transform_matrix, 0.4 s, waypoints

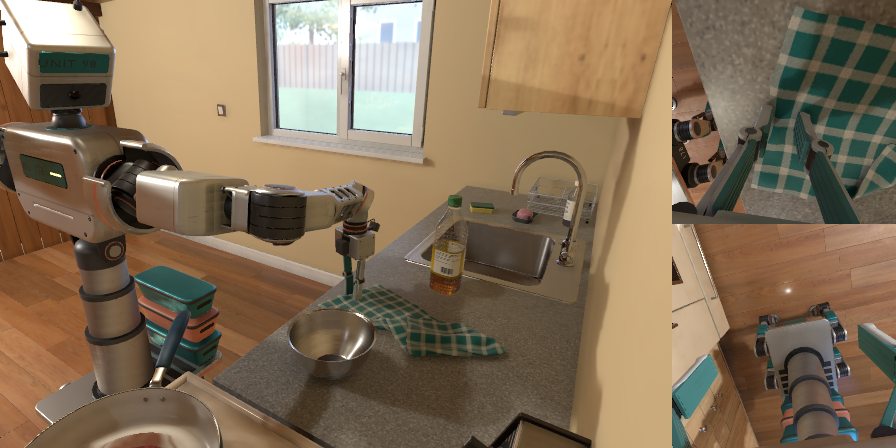R 419 17 1143, 0 0 -100, 0 -100 0, 144. L -301 625 930, -1 0 -100, 36 93 0, 25. Camera 565 1110 1499, -79 -50 -35, -54 84 1
right matrix: 1.000 -0.001 -0.002 0.419 -0.001 -1.000 0.001 0.017 -0.002 -0.001 -1.000 1.143; gripper: 0.144
left matrix: -0.934 0.357 -0.005 -0.301 0.357 0.934 0.000 0.625 0.005 -0.002 -1.000 0.930; gripper: 0.025

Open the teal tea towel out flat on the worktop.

right matrix: 1.000 -0.001 -0.002 0.418 -0.001 -1.000 0.000 0.018 -0.002 0.000 -1.000 1.143
left matrix: -0.934 0.357 0.000 -0.301 0.357 0.934 -0.001 0.625 0.000 -0.001 -1.000 0.926; gripper: 0.008
